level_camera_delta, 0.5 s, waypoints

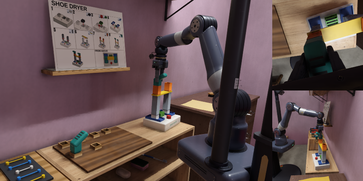R 150 198 1317, 0 100 0, 58 0 81, 42. Base. Camera 1227, 1 20 98, 100 -5 0

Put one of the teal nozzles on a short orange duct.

R500503499500500500524
